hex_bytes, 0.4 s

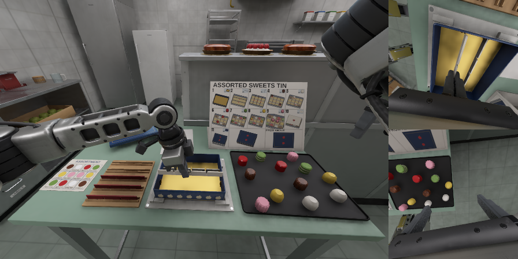R 488 202 304, 0 100 0, 99 0 10, 110. L -28 343 288, 22 98 -1, 4 0 100, 2. Base. Camera 1272, 0 54 84, 100 0 0

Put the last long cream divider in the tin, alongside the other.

80080080080080080000083A7FE90B800800800FFF800800800
